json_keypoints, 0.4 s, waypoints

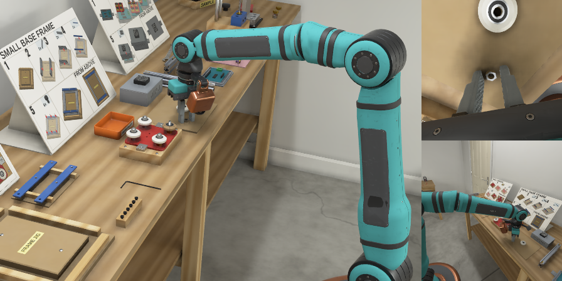R 711 -140 19, 0 0 -100, -63 -78 0, 24. Camera -22 1576 944, 31 -82 -47, -92 -39 7
{"arm": {"points": [711.1, -140.8, 138.7, 724.8, -123.3, 18.7, 697.0, -157.5, 18.7]}}

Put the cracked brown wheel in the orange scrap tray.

{"arm": {"points": [711.4, -140.6, 175.3, 725.2, -123.2, 55.4, 697.4, -157.4, 55.3]}}
